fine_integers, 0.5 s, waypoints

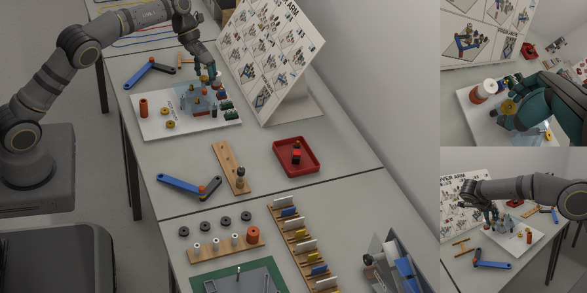R 567 177 66, 0 0 -100, 54 -84 0, 35, tips 12 15 104, 18 63 106, 3 62 105. Camera 353 -1159 1134, 14 69 -71, 99 -16 4
56695,17677,6586,-30153,-8759,-59,3469,1240,1524,10429,1812,6284,10554,334,6223,10541

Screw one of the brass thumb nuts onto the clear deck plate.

56659,17550,7645,-29923,-9551,-48,3664,1246,1445,10427,1764,6359,10504,337,6378,10538
